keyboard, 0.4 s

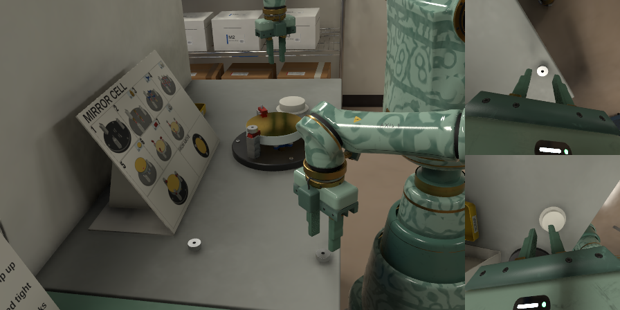R 99 429 1385, 0 100 -1, 95 0 32, 24. L 120 535 665, 0 100 0, 53 0 -85, 43. Base. Camera 587, -4 48 88, 100 8 0

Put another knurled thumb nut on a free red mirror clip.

L> a1 f10
